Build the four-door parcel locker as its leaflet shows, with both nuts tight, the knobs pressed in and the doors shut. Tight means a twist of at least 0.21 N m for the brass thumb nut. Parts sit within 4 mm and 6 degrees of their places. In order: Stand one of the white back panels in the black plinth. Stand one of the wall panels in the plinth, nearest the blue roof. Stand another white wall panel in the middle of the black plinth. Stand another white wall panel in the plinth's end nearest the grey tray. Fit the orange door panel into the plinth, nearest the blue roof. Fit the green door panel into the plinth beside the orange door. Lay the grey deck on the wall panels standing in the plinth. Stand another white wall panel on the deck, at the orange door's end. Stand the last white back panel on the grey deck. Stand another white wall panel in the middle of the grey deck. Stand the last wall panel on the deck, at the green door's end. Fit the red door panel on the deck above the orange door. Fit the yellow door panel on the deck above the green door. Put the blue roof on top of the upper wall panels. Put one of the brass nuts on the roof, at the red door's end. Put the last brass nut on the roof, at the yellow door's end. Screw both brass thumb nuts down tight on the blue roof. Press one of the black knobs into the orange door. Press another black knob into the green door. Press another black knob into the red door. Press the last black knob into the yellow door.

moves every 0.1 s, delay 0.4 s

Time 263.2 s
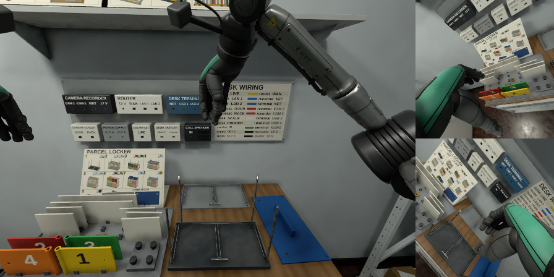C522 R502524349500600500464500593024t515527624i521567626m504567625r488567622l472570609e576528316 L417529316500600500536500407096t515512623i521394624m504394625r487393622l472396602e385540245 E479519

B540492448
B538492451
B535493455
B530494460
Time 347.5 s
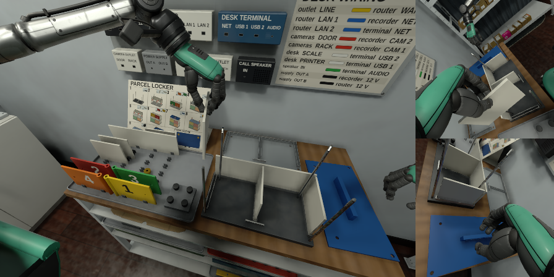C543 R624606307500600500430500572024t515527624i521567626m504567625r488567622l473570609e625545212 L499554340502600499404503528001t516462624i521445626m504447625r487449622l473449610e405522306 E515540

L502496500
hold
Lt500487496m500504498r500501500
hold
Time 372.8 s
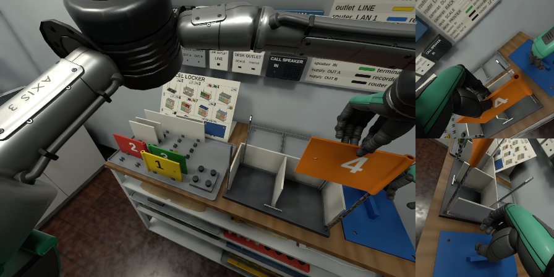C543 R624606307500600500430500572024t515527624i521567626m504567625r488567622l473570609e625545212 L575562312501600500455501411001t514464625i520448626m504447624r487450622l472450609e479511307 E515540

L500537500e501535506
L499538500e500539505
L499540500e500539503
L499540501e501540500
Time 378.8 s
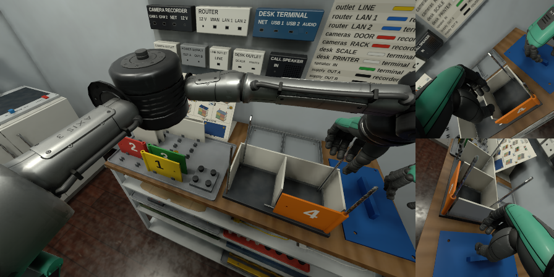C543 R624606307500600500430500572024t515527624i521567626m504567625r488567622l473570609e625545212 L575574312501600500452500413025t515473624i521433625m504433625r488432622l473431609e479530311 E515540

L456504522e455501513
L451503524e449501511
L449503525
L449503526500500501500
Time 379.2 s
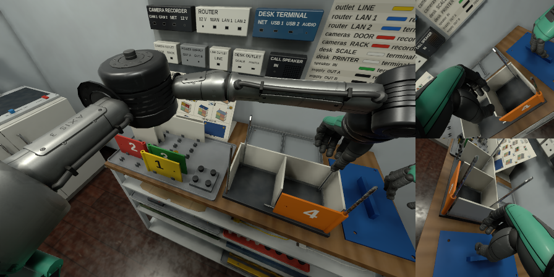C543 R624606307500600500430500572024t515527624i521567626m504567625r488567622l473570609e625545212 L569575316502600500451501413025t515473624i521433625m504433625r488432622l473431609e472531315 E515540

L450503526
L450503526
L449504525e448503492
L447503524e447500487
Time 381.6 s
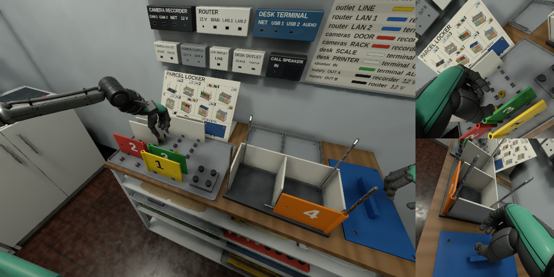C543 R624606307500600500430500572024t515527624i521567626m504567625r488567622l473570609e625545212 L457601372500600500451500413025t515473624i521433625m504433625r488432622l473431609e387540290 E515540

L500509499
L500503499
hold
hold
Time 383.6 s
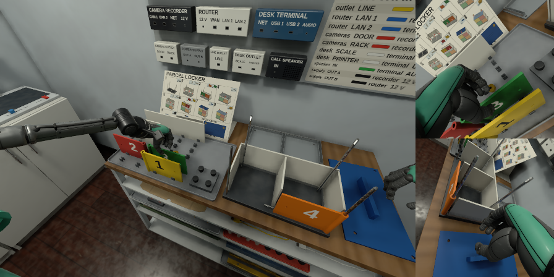C543 R624606307500600500430500572024t515527624i521567626m504567625r488567622l473570609e625545212 L456622372500600500451500413025t515473624i521433625m504433625r488432622l473431609e390545292 E515540

hold
Lt500495500i500505500m500504500r500505500l500504500
hold
Lt500495500i500505500m500505500r500505500l500504500
Lt500495500i500505500m500505500r500505500l500504500
Lt500496500i500505500m500505500r500505500l500504500
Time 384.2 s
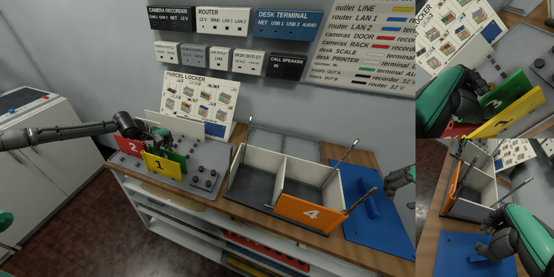C543 R624606307500600500430500572024t515527624i521567626m504567625r488567622l473570609e625545212 L456624372500600500451500413025t515473624i521433625m504433625r488432622l473431609e390546292 E515540

Lt500496500i500505500m500505500r500505500l500504500
Lt500495500i500506500m500505500r500506500l500504500
Li500506500m500505500r500506500l500504500
Li500503500m500505500r500506500l500504500
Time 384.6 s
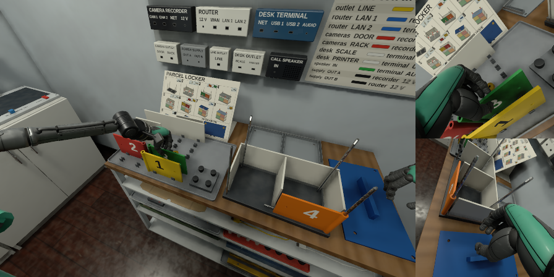C543 R624606307500600500430500572024t515527624i521567626m504567625r488567622l473570609e625545212 L456624372500600500451500413013t515467624i521439626m504439625r488439622l473436609e390546292 E515540

Lt500496499i500503499m501500500r500505500l500506500
Lt501490497i499506498m501500499l500507500
Lt502484494i499508497m500502498r500503499l500505500
Lt502482493i499509496m500503498r501504498
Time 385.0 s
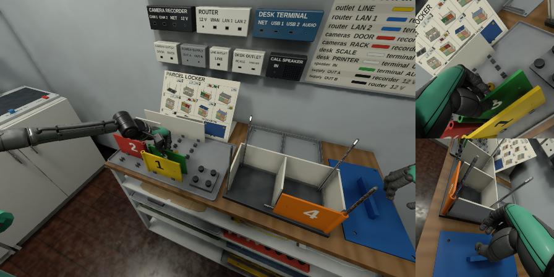C543 R624606307500600500430500572024t515527624i521567626m504567625r488567622l473570609e625545212 L456624372500600500451500413004t515463625i521444626m504445625r488446622l472441609e390546292 E515540

Li499510496m500504499l500501500
Lt501483494
hold
hold
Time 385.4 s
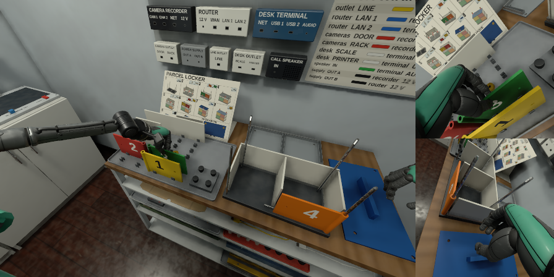C543 R624606307500600500430500572024t515527624i521567626m504567625r488567622l473570609e625545212 L456624372500600500451500413002t515463625i521445626m504446625r487449623l472449609e390546292 E515540

L500498500500501500500
L500497500500502500500
L500495500500503500500
L500493500500503500500
L500491499500502500500
L500488499
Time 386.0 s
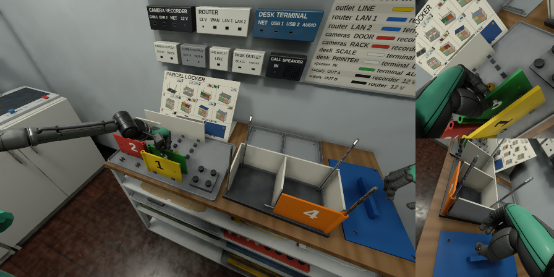C543 R624606307500600500430500572024t515527624i521567626m504567625r488567622l473570609e625545212 L456624372500600500451500413001t515462624i521445626m504447625r488449622l472450609e390546292 E515540

L499482499
L499476500
L500468500
L501460500
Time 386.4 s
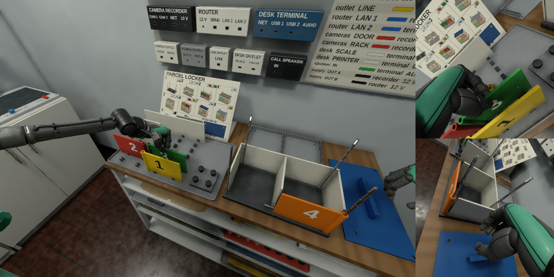C543 R624606307500600500430500572024t515527624i521567626m504567625r488567622l473570609e625545212 L456622372500600500448500415001t515462624i521445626m504447625r488450622l472450609e389545292 E515540

L501452500
L500447499
L500444499
L501442498e499485500
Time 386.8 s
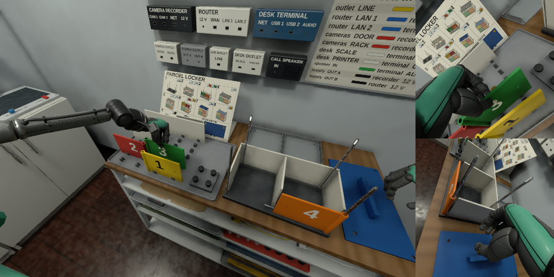C543 R624606307500600500430500572024t515527624i521567626m504567625r488567622l473570609e625545212 L456613372500600500448500415001t516462624i521445626m504447625r488450622l472450609e388543290 E515540

L503443498t500484494i500511496m500503498r500502499
L506444497
L514450493499501500500
L523455488
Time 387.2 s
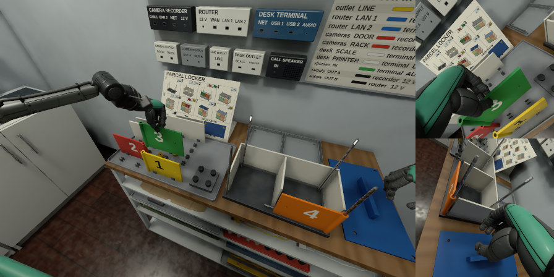C543 R624606307500600500430500572024t515527624i521567626m504567625r488567622l473570609e625545212 L456592372500600500447501415001t516462624i521445626m504447625r488450622l472450609e386539288 E515540

L534465482500501500500
L541474478
L547482476500501500500
L550487475500501500500e519491521
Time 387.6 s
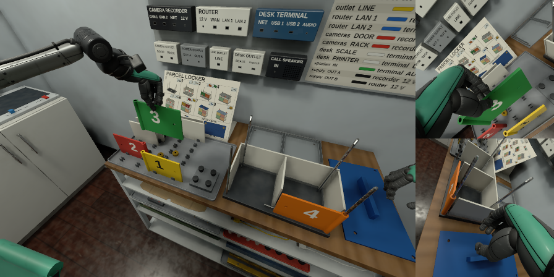C543 R624606307500600500430500572024t515527624i521567626m504567625r488567622l473570609e625545212 L458570370500600500447500415001t516462624i522445626m504447625r487450622l472450609e387534289 E515540

L550488475500502500500e522489520
L548488475e523489520
L548488473500501500500e527489521
L549487473501501499500e531488521
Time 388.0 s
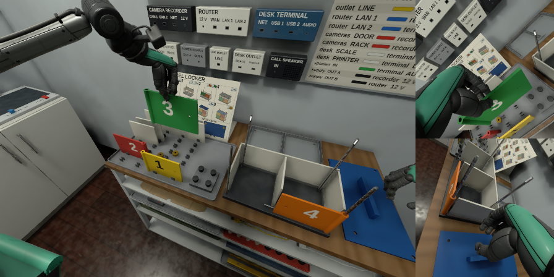C543 R624606307500600500430500572024t515527624i521567626m504567625r488567622l473570609e625545212 L474558362500600500446501416001t516462624i522445626m504447625r487450622l472450609e392531295 E515540

L549487474e533487520
L548489474500501499500e536487519
L547490474e539486517
L546491475500501499500t499484494e538486514
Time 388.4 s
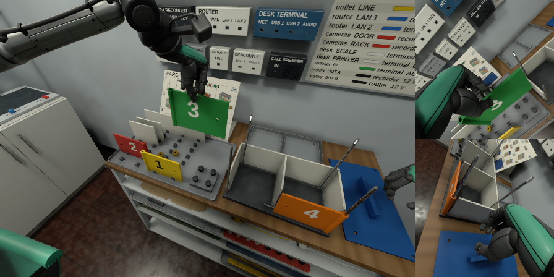C543 R624606307500600500430500572024t515527624i521567626m504567625r488567622l473570609e625545212 L494553351500600501445501417001t516462624i522445626m504447625r487450622l472450609e402526304 E515540

L542494477501501500500
L538496479
L531503483
L524510487500501499500
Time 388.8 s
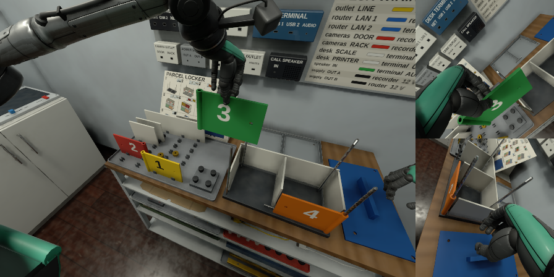C543 R624606307500600500430500572024t515527624i521567626m504567625r488567622l473570609e625545212 L514549341501600501444502417001t516462624i522445626m504447625r487450622l472450609e416521312 E515540

L515513492
L507512495
L502507498
hold
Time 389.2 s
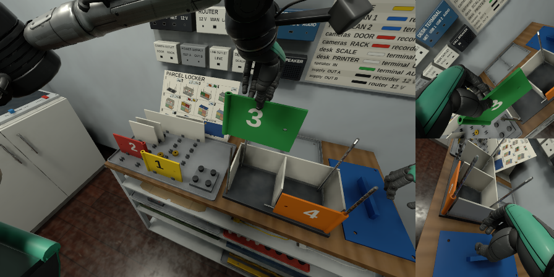C543 R624606307500600500430500572024t515527624i521567626m504567625r488567622l473570609e625545212 L529548332501600502443502418001t515462624i522445626m504447625r487450622l472450609e430517315 E515540

hold
hold
L499500500
L498503500
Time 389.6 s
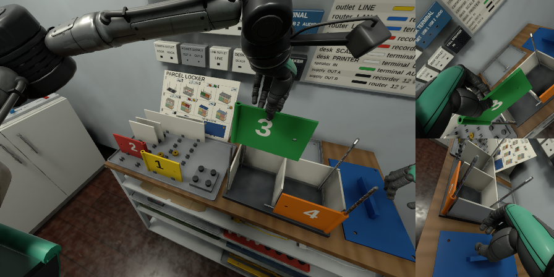C543 R624606307500600500430500572024t515527624i521567626m504567625r488567622l473570609e625545212 L534553330502600502443503418001t515462624i522445626m504447625r487450622l472450609e434519316 E515540

L498505500
L499505499
L499505499
L499505500
L499505500
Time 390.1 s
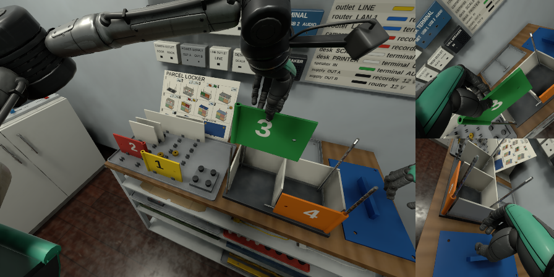C543 R624606307500600500430500572024t515527624i521567626m504567625r488567622l473570609e625545212 L533553330502600502443503418001t515462624i522445626m504447625r487450622l472450609e433519317 E515540

L499505500
L499505500
L499504500
L500504500t498484494
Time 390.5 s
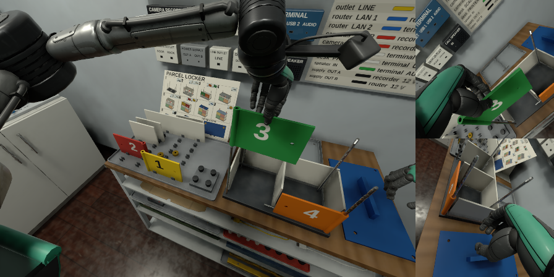C543 R624606307500600500430500572024t515527624i521567626m504567625r488567622l473570609e625545212 L533556329502600502443503418001t515462624i522445626m504447625r487450622l472450609e433520317 E515540

L500504500
L499504500
L499504500
L499505499
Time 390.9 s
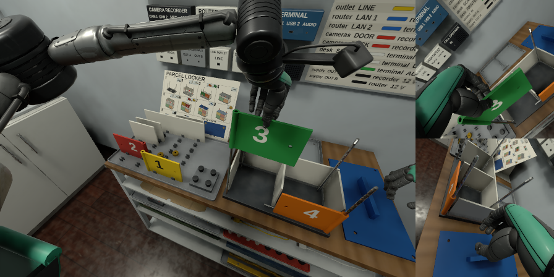C543 R624606307500600500430500572024t515527624i521567626m504567625r488567622l473570609e625545212 L533558329502600502442503418001t515462624i522445626m504447625r487450622l472450609e433521317 E515540

L500505499
L499503500
Le499496499
hold
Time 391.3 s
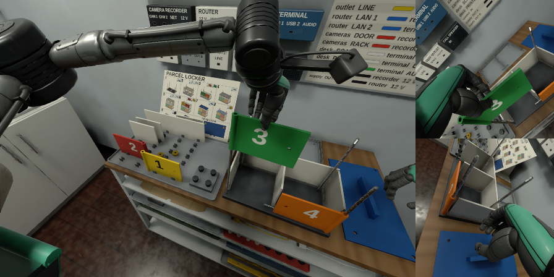C543 R624606307500600500430500572024t515527624i521567626m504567625r488567622l473570609e625545212 L533560330502600502443503418001t515462624i522445626m504447625r487450622l472450609e432522317 E515540

L500499499
hold
L500503500
L500509500
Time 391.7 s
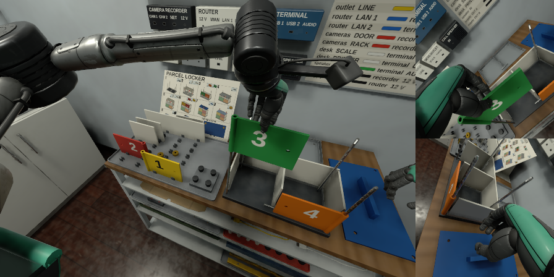C543 R624606307500600500430500572024t515527624i521567626m504567625r488567622l473570609e625545212 L532561330502600502443503418001t515462624i522445626m504447625r487449622l472450609e432523317 E515540

L500516500
L500522500
L500527500
L499532500
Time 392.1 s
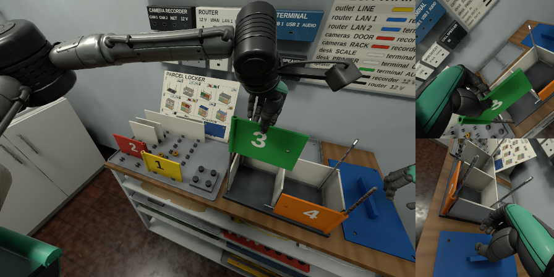C543 R624606307500600500430500572024t515527624i521567626m504567625r488567622l473570609e625545212 L532562330502600502443503418001t515462624i522445626m504447625r487449622l472450609e432522317 E515540

L499536500
L500539500e501515501
L500540500i498512495r501503498e502516501
L500539500e501517501
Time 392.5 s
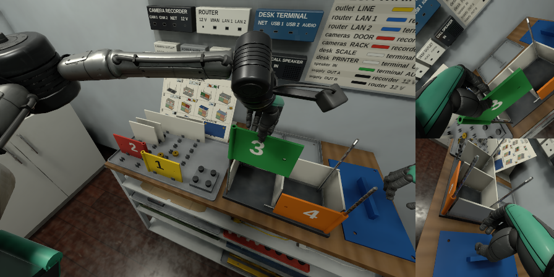C543 R624606307500600500430500572024t515527624i521567626m504567625r488567622l473570609e625545212 L533570330502600502443503418001t515462624i522445626m504447625r487449622l472450609e432526318 E515540

L499541500e501520501
L499540501e501520500
L499540501e502517500
L499538501r500502499
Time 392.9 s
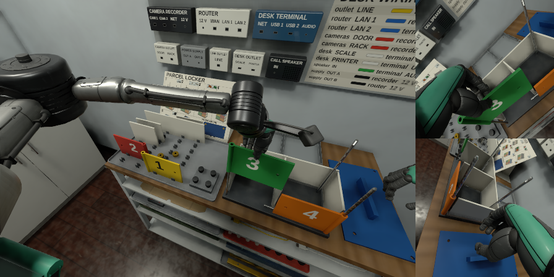C542 R625606308500600500430500572024t515527624i521567626m504567625r488567622l473570609e625546212 L533586330502600502443503418001t515462624i521445626m504447625r488450622l472450609e432534318 E515540

L498535500
L498529500
L498522500
L499516501
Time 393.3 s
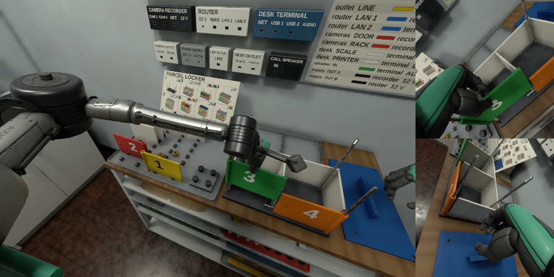C543 R624606307500600500430500572024t515527624i521567626m504567625r488567622l473570609e625545212 L533602330502600502442502418001t515462624i520445626m504447625r488450621l472450609e433541318 E515540

L499511501
L500508501
L500507501500499500500
L500505502500498500500
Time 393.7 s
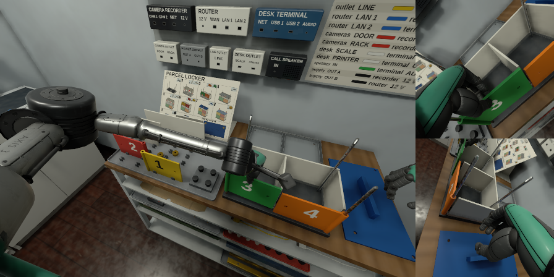C543 R624605307500600500430500572024t515527624i521567626m504567625r488567622l473570609e625545212 L532614330502600502442503418001t515462624i520445626m504447625r488449622l472450609e434547318 E515540

L500502502500497500500
L500501502500497500500
hold
L500500501500499500500
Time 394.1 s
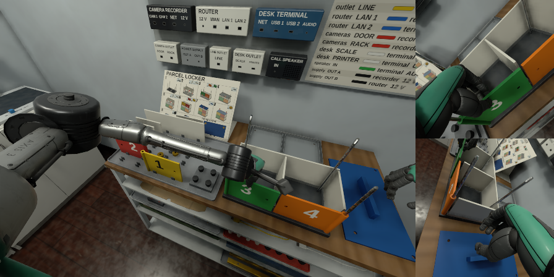C543 R624605307500600500430500572024t515527624i521567626m504567625r488567622l473570609e625545212 L533619330502600502443502418001t515462624i520445626m504447625r487449622l472450609e435549318 E515540

hold
hold
Lt498488496i500509497m500502499r500501499
Lt499496499i500503499m500501500r500501500
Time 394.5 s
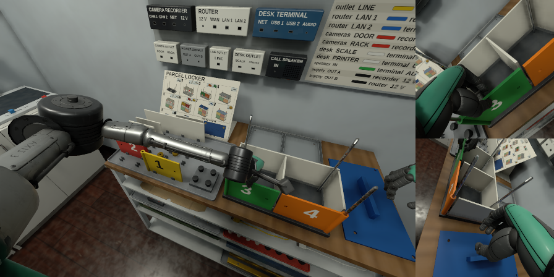C543 R624605307500600500430500572024t515527624i521567626m504567625r488567622l473570609e625545212 L533620330502600502446502416001t515462624i520445626m504447625r487449621l472450609e435550318 E515540

Lt500501500i500499500m500499500r500499500
Lt500501500i500499500m500499500r500499500l500498500
Lt500501500i500498500m500498500r500498500l500497500
Lt500502500i500498500m500497500r500497500l500496500
Lt500505500i500494500m500494500r500492500l500494500
Lt500510499i500490499m500489500r500486500l500488500
Lt500508499
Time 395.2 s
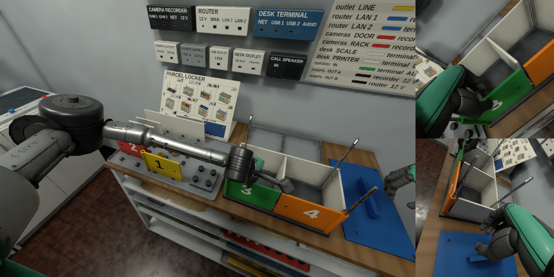C543 R624605307500600500430500572024t515527624i521567626m504567625r488567622l473570609e625545212 L533620331502600502446502416005t515464625i520443626m504446625r487448621l472449609e436550317 E515540

Li501495500l501491500
Lt500501500l500494500
Ll500496500
hold
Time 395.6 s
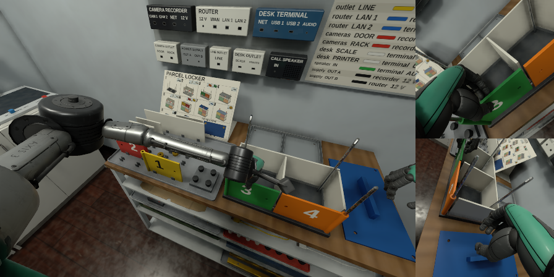C543 R624605307500600500430500572024t515527624i521567626m504567625r488567622l473570609e625545212 L533620331502600502446502416019t515471624i520436625m504437625r487437622l472439609e436550317 E515540

hold
hold
hold
L500499500
L500494500
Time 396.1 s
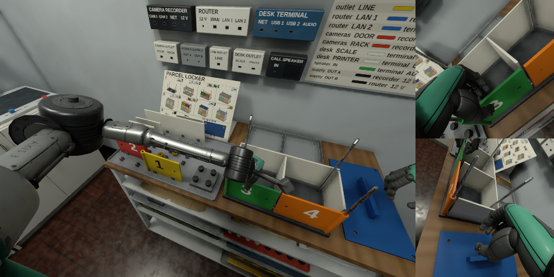C543 R624605307500600500430500572024t515527624i521567626m504567625r488567622l473570609e625545212 L533620331502600502446502416025t515473624i521433626m504433625r487433622l472431609e436550318 E515540

L500486500e499491501
L499476500e497485502
L499468499e496482502
L499458499e495479502
L500449501e495477501
L500446500e496476501
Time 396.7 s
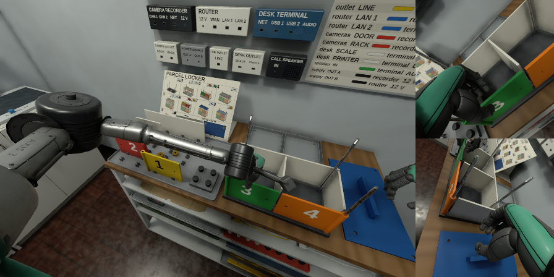C543 R624606307500600500430500572024t515527624i521567626m504567625r488567622l473570609e625545212 L533616331502600502446502416025t515473624i521433626m504433625r487433622l472431609e436549318 E515540

L500446499e497474500
L500452499e498478500
L501456500e500479499
L500467499
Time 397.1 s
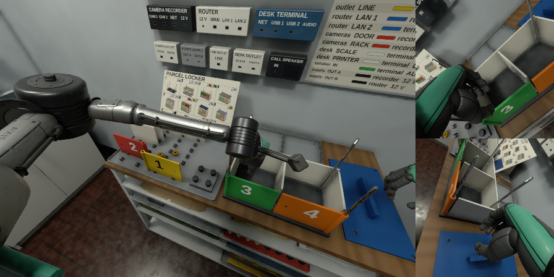C543 R624606307500600500430500572024t515527624i521567626m504567625r488567622l473570609e625545212 L533598331502600502446503416025t515473624i521433626m504433625r487433622l472431609e434541318 E515540

L500472500
L499487499
L500494500
L500499500
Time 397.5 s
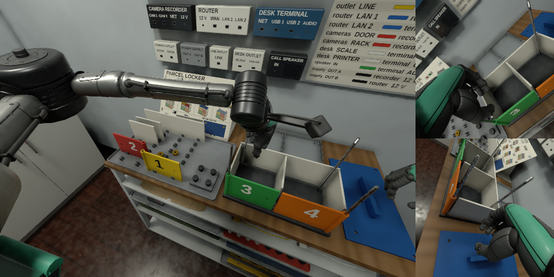C543 R624605307500600500430500572024t515527624i521567626m504567625r488567622l473570609e625545212 L533579330502600502446503416025t515473624i521433626m504433625r487433622l472431609e433531318 E515540

hold
hold
hold
B502500498
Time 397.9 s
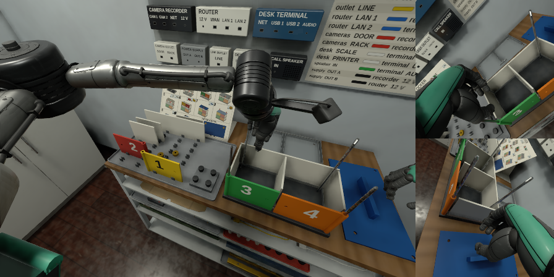C543 R624606307500600500430500572024t515527624i521567626m504567625r488567622l473570609e625545212 L533574330502600502446502416025t515473624i521433626m504433625r487433622l472431609e433528318 E515540

B508499494
B517497487
B526496481
B532495476
B536495473
B536494472
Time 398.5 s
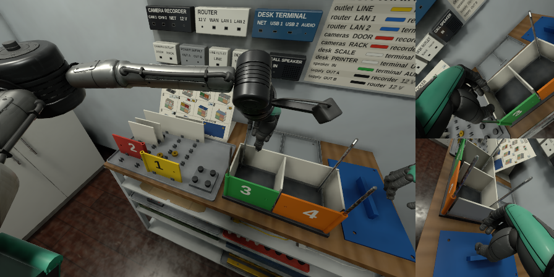C542 R625605308500600500430500572024t515527624i521567626m504567625r488567622l473570609e626545213 L533574330502600502446503416025t515473624i521433626m504433625r487433622l472431609e433528319 E515540

B534495474
B529495478
B522497483
B513498489
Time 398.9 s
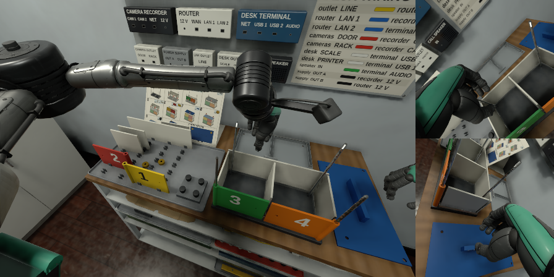C543 R624606307500600500430500572024t515527624i521567626m504567625r488567622l473570609e625545212 L533574330502600502446502416025t515473624i521433626m504433625r487433622l472431609e433528318 E515540

hold
hold
hold
hold
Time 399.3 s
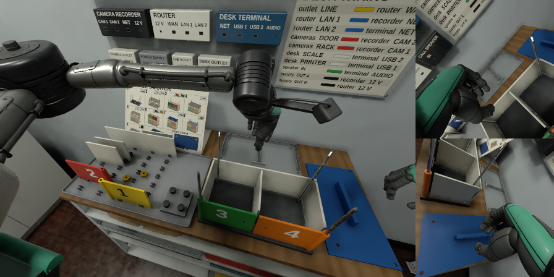C543 R624606307500600500430500572024t515527624i521567626m504567625r488567622l473570609e625545211 L533574330502600501446502416025t515473624i521433626m504433625r487433622l472431609e432528317 E515540

hold
hold
hold
hold
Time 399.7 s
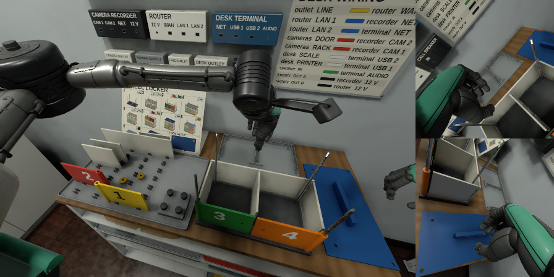C542 R624605307500600500430500572024t515527624i521567626m504567625r488567622l473570609e625545213 L533574330502600502446503416025t515473624i521433626m504433625r487433622l472431609e433528318 E515540

hold
hold
hold
hold
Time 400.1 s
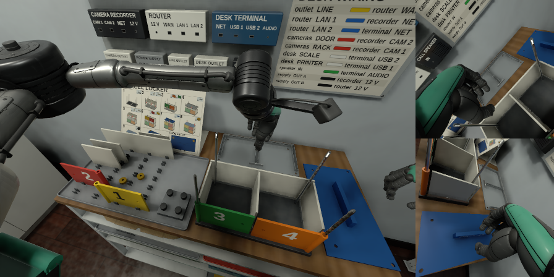C543 R624606307500600500430500572024t515527624i521567626m504567625r488567622l473570609e625545212 L533574330502600502446502416025t515473624i521433626m504433625r487433622l472431609e433528318 E515540

R500499500e500502499 L500499500e500502500
Re501505499 Le500505501
Re501508498 Le501507502
R500499500e501511498 L500499500e501509502
